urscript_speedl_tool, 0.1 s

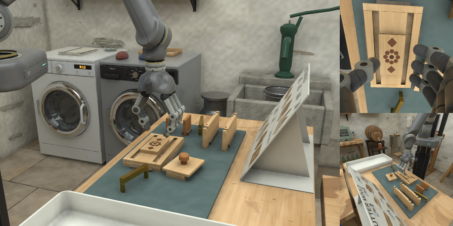R -38 396 1046, 3 100 0, 94 -3 -35, 55, tips 0 -41 176, 30 37 178, 0 37 178, -30 37 178. Base. Camera 502, 0 32 95, 100 1 0

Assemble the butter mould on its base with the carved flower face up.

speedl(in_tool([0.153, 0.160, -0.027, 0.00, 0.00, 0.00]), a=5)
rq_move(197)
set_thumb([0.000, 0.038, 0.000])
set_index([0.000, -0.039, 0.000])
set_middle([0.000, -0.051, 0.000])
set_ring([0.000, -0.051, 0.000])
set_base([0.000, 0.000, 0.00])
